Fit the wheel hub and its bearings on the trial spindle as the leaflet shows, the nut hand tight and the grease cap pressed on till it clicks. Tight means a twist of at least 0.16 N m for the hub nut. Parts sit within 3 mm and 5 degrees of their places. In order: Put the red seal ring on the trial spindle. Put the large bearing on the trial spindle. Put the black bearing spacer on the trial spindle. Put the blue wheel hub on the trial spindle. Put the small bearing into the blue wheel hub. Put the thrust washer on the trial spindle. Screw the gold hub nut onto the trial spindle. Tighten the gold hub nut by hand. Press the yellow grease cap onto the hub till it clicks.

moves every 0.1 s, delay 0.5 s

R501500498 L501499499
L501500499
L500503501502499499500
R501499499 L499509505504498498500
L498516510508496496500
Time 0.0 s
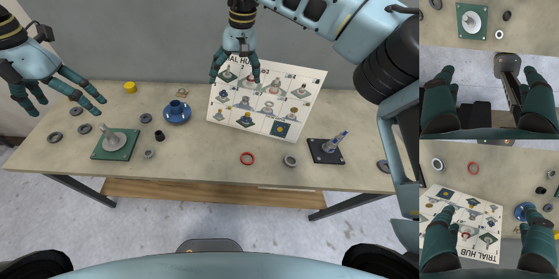C555 R517573360500600500400500497111t519434631i519566631m481566631r481434631e567531303 L421564316500600500600500503112t519566631i519434631m481434631r481566631e386511248

R501499499 L498523515511495494500
L499530519515494491500e487520493
L503536522519493489500e484526491
L509540525522493485500e482532489
L518541526525493481500e481539489
L529539526528495476500e481547488
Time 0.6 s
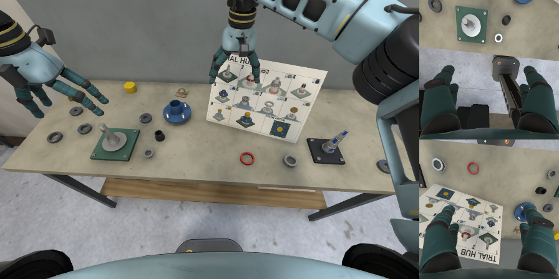C555 R516573360500600500400500497111t519434631i519566631m481566631r481434631e567531303 L420567319502600505600497506112t519566631i519434631m481434631r481566631e385513248

L542531524532499472500e482553486
L554517522537504469500e485559487
L564495520546511469500e488563486
L566467519559520476500
Re498502501 L561438517577529492500e497562494
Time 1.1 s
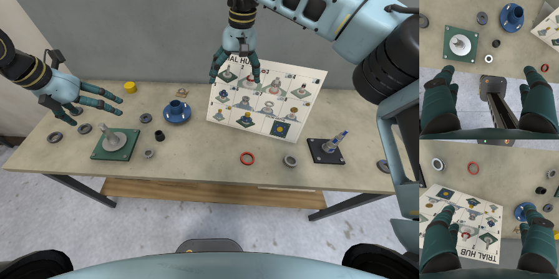C555 R517573360500600500400500497111t519434631i519566631m481566631r481434631e567531303 L423582329518593531597478512112t519566631i519434631m481434631r481566631e379523244

L550416512596533515500
L540407503611530538500
L536412489621523554500e506533517
L538427473626516562500e507525522
L543448459629512563500e508517528
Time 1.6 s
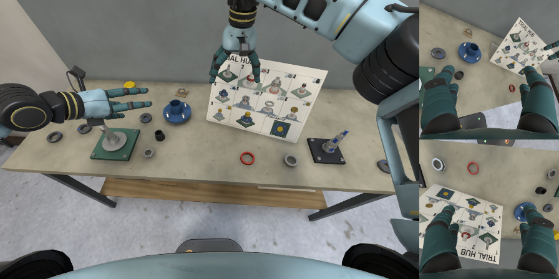C555 R517573360500600500400500497111t519434631i519566631m481566631r481434631e567530303 L444582340552550569582447477112t519566631i519434631m481434631r481566631e373544239

L548474448629512561500e509514531
L550502442629515558500e510508535
L547528442626521554500e511502538
L538551447622529550500e513496541
L526568457616537547500e514490542
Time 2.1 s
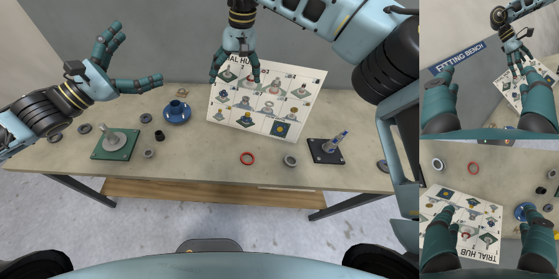C555 R517573360500600500400500497111t519434631i519566631m481566631r481434631e567531303 L460548340576479562556570455112t519566631i519434631m481434631r481566631e374560242

L510578470608545545500e516484543
L494579484597552544500e518480543
L478573500584555544500e519474541
L465562513571555545500e519471537
Re498499500 L455548524560553545500e519469532
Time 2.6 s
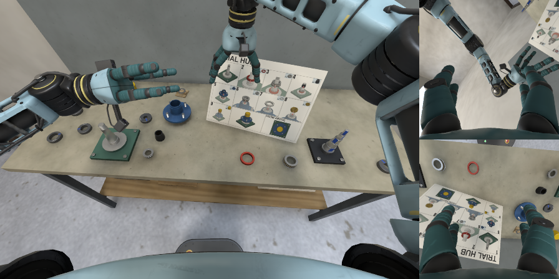C555 R517573360500600500400500497111t519434631i519566631m481566631r481434631e567531303 L478553318600495501501545589112t519566631i519434631m481434631r481566631e377563254

L449532531549549544500e519470527
L448517533538543541500e516469521
L452506532529536538500e514474517
L458498528522528533500e512477513
L467494522516521526500e511480510
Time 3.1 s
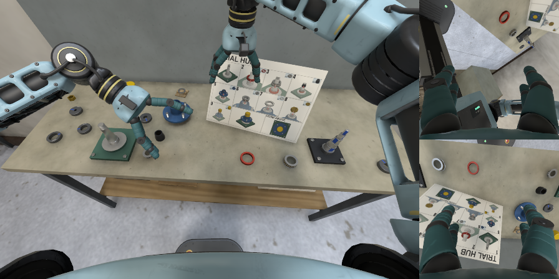C555 R517573360500600500400500497111t519434631i519566631m481566631r481434631e567531303 L473583314568569477567454559112t519566631i519434631m481434631r481566631e383555269

L477493515510514519500e508485507
L486494508506508512500e506491505
L494496503503504506500
hold
hold
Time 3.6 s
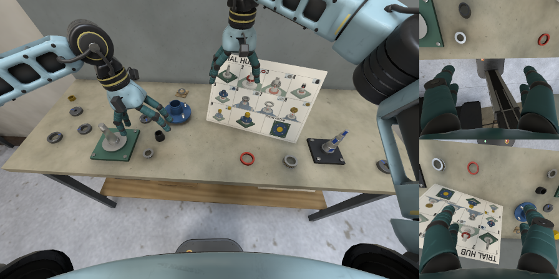C555 R516573360500600500400500497111t519434631i519566631m481566631r481434631e567531303 L452591326514599494599486496112t519566631i519434631m481434631r481566631e389545277

hold
hold
hold
hold
L502499498
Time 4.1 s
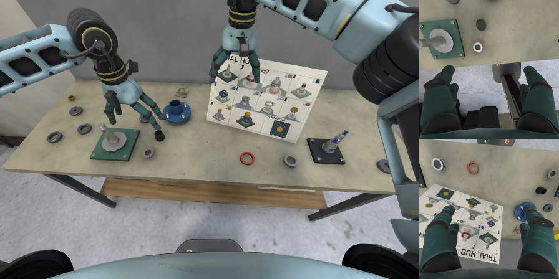C555 R516573360500600500400500497111t519434631i519566631m481566631r481434631e567530303 L447589330500600500599500486112t519566631i519434631m481434631r481566631e390541279

hold
hold
L501499498
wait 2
R505502496 L506502499501502499500t500488500i500512500m500512500r500488500
R511505493 L513505499501504498500
R522511488 L525511499502508495500t500489500i500511500m500511500r500489500
R533517484 L538517500504512492500t500489499i500510499m500510499r500490499
R543523479 L550523500506516490500t500489500i500511500m500511500r500489500
R550527475 L559528500507518488500t500494500i500506500m500506500r500494500
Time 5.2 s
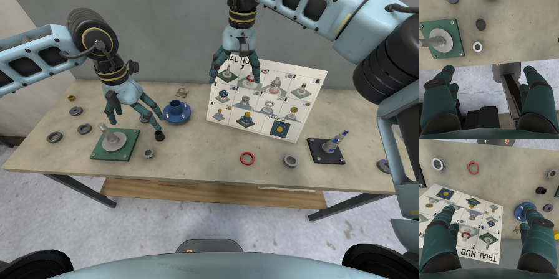C555 R516573360500600500400500497111t519434631i519566631m481566631r481434631e567530303 L447589329500600500599500486112t519566631i519434631m481434631r481566631e390541279

R554529473 L564530500509520487500t500492500i500513500m500513500r500487500
R555530471 L566531500509521487500t500497500i500504500m500504500r500496500
R555531471 L566531500511521486500t500491500i500513500m500513500r500487500
R555531471 L566532500511521487500t500501500i500499500m500499500r500501500
R556531471 L566532501512521487500e528522517
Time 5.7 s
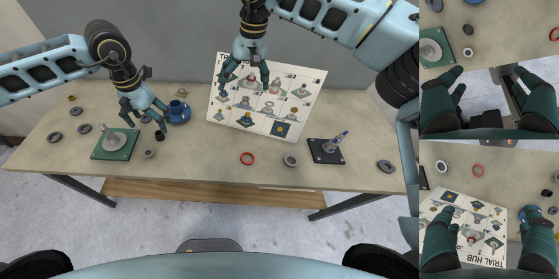C555 R525578356500600500400500497111t519434631i519566631m481566631r481434631e579532301 L457594330507600503596494474081t519547631i519450631m481451631r481550631e393544282

R556531471 L566532501513520487500e530523516
R555530472 L566532500514520487500e533523515
R555531471 L566532500515519487500e534525513
R554530471 L566532500516519488500
R554530471 L566532500517519488500
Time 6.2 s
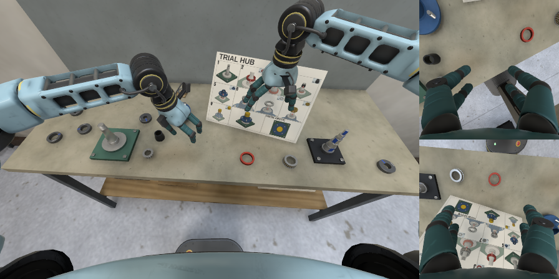C555 R546590346500600501400500497111t519434631i519566631m481566631r481434631e600538291 L482606331525596510584484448061t519539631i519462632m481462632r481538632e401551289

R554531471 L565532500517519488500
R554530472 L564532500517518489500
R554530472 L558531500517516490500
R553530472 L550529500515513491500
R549528474 L537524500512510493500
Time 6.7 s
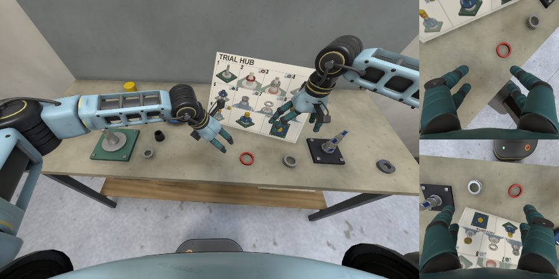C555 R568602336500600501400500497111t519434631i519566631m481566631r481434631e616544275 L509619333543589517564484425069t519543631i519458631m481458631r481542631e414560296

R543524476 L525520500508506495500
R533518482 L513513500505503497500
R523513486 L505509500503501498500
R513507492
R506503496
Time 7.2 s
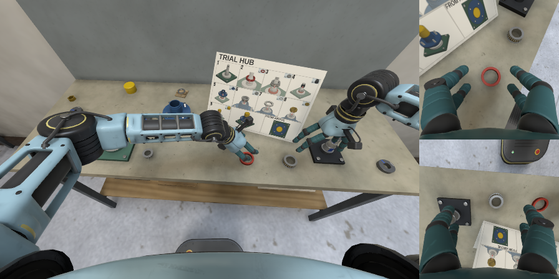C555 R589615325499600500400499497111t519434631i519566631m481566631r481434631e624549257 L533631334558578523543495410069t519543631i519458631m481458631r481542631e430571298

hold
L499500499
hold
hold
hold
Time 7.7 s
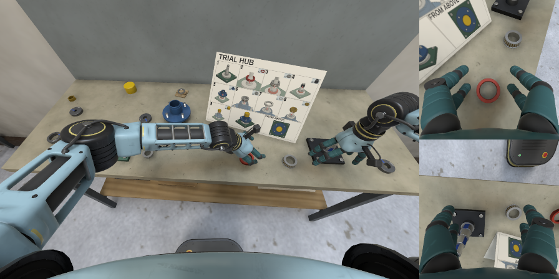C555 R603622319500600500400500497111t519434631i519566631m481566631r481434631e626551248 L540637334563573525537500407069t519543631i519458631m481458631r481542631e435575297

hold
R498498498 L497499499
hold
hold
L498499499
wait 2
L499504499
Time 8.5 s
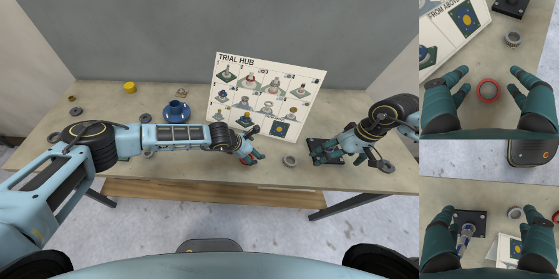C555 R603623319500600500400500497111t519434631i519566631m481566631r481434631e626551247 L540637334563573525537500407069t519543631i519458631m481458631r481542631e435575297

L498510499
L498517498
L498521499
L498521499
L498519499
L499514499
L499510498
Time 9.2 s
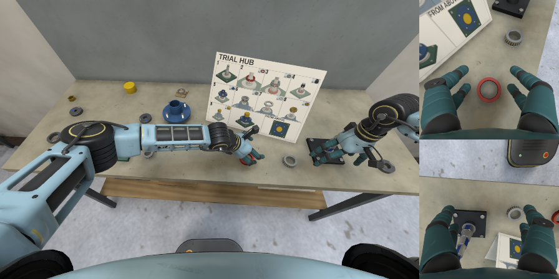C555 R603623318500600500400500497111t519434631i519566631m481566631r481434631e627551247 L539638335563573525537500407069t519543631i519458631m481458631r481542631e435576297

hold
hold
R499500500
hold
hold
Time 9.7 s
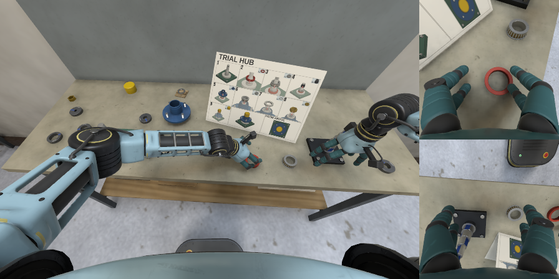C555 R603623318500600500400500497111t519434631i519566631m481566631r481434631e627551247 L539646335563573525537500407069t519543631i519458631m481458631r481543631e437579295

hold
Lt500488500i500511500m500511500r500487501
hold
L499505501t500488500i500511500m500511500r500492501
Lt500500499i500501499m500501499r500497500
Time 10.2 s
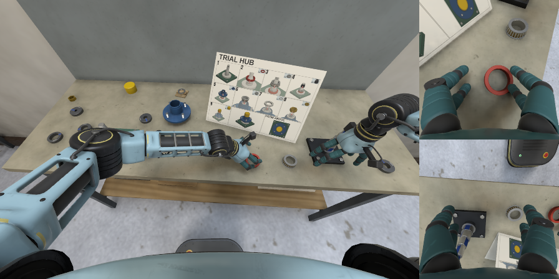C555 R603623319500600500400500497111t519434631i519566631m481566631r481434631e627551248 L539646335564573524537498407069t519543631i519458631m481458631r481543631e437580296

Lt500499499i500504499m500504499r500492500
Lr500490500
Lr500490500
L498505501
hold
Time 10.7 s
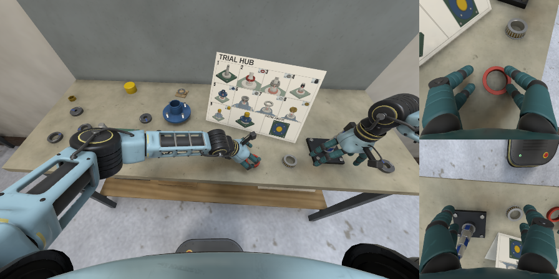C555 R603623319500600500400500497111t519434631i519566631m481566631r481434631e627551248 L540646335564573524537498407048t519531631i519467632m481467632r481540631e437580296

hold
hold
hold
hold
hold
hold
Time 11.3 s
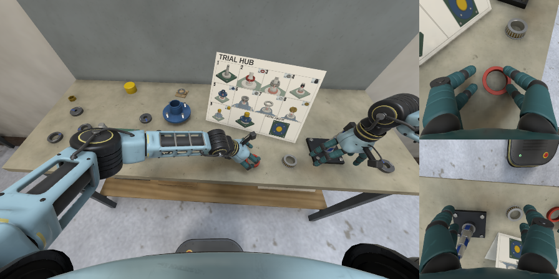C555 R603623319500600500400500497111t519434631i519566631m481566631r481434631e627551248 L540646335564573524537498407044t519531630i519471631m481471631r481539630e437580296

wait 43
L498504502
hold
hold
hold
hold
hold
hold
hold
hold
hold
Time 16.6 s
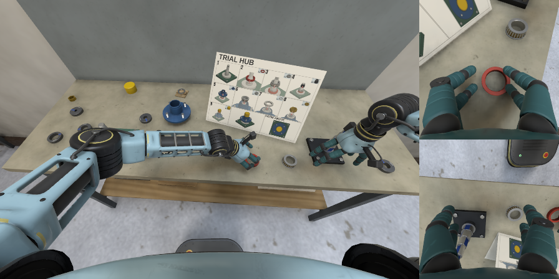C555 R603623319500600500400500497111t519434631i519566631m481566631r481434631e627551248 L540646335564573524537498407044t519531630i519471631m481471631r481538630e437580296

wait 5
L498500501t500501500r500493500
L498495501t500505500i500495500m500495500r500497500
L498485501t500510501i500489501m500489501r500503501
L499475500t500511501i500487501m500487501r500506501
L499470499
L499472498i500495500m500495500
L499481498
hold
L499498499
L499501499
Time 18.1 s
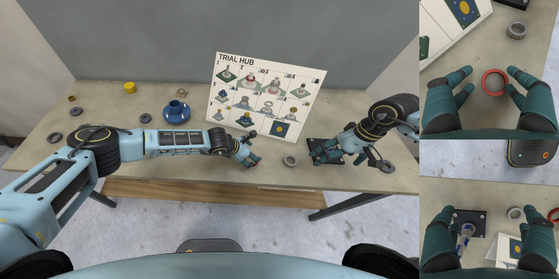C555 R603623318500600500400500497111t519434631i519566631m481566631r481434631e626551247 L539643334563573525538499407061t519539631i519463631m481463631r481539631e436578296

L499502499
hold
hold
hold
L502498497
